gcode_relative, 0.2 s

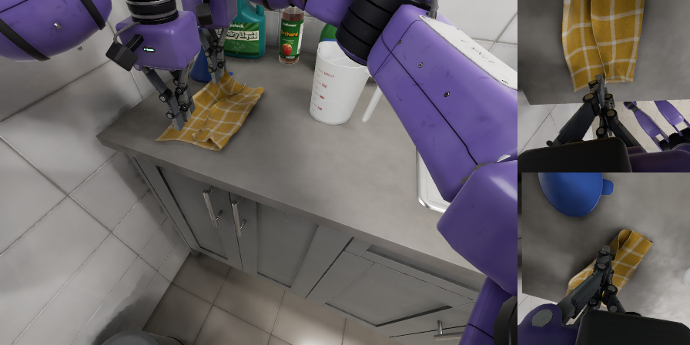R 742 -143 77, 0 0 -100, -56 -83 0, 0. L 602 -33 78, 0 0 -100, -56 -83 0, 0. Camera 197 -28 352, 59 -24 -78, -37 -93 0

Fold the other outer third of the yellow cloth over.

T1 G91 G1 X0.0 Y-0.1 Z0.0
T2 G91 G1 X6.4 Y5.4 Z0.1 A-0.1 B0.0 C-1.1 S38.0
